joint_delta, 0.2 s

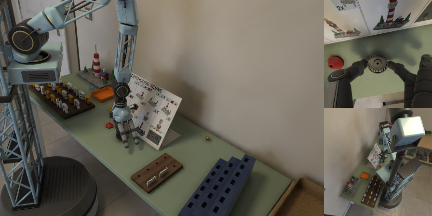R joints 15 54 -6 132 -23 -8 75, 463 -159 37, 1 -3 -100, 34 -94 4, 52, tips 0 -40 176, 30 117 163, 0 36 178, -30 118 162. Torso joints 640. Base. Camera 331 -1312 951, 24 81 -54, 97 -24 8

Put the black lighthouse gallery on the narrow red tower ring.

R463454506535523516509485t500506499i500492506m500492498r500492506 B500500500
